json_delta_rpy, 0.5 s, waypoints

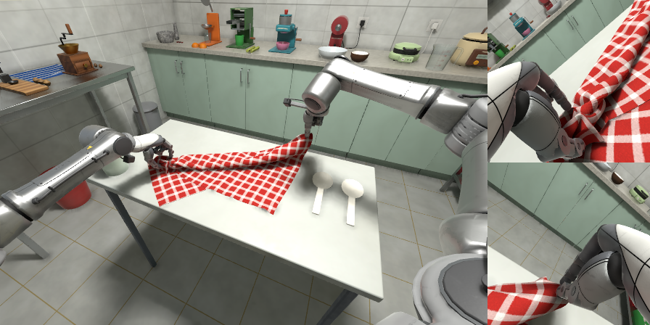R 674 -499 129, 6 -6 -100, 71 -70 8, 0, tips 17 41 134, 18 56 136, 7 48 68, -11 47 60. L 808 21 49, 15 -21 -97, -55 79 -26, 28, tips 14 -20 134, 16 -82 135, 7 -47 80, -11 -44 71. Head -21 39. Camera 136 -33 535, 72 -28 -63, -36 -93 0

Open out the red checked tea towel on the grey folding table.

{"right": {"position": {"x": -0.2, "y": 0.1, "z": 0.1}, "grip": 0.01, "thumb": {"thumb_x": 5.8, "thumb_y": 43.1, "thumb_z": -24.6}, "index": {"index_x": 10.0, "index_y": -43.2, "index_z": -29.0}, "middle": {"middle_x": 0.0, "middle_y": 0.0, "middle_z": -0.1}, "ring": {"ring_x": -0.8, "ring_y": -0.8, "ring_z": 0.8}}, "left": {"position": {"x": -5.1, "y": -2.8, "z": 42.4}, "rotation": {"roll": 1.2, "pitch": 0.7, "yaw": 0.3}, "thumb": {"thumb_x": -0.3, "thumb_y": -0.2, "thumb_z": -0.1}, "index": {"index_x": -0.2, "index_y": 0.2, "index_z": 0.3}, "middle": {"middle_x": 0.0, "middle_y": 0.0, "middle_z": 0.1}, "ring": {"ring_x": 0.0, "ring_y": -0.1, "ring_z": -0.7}}}
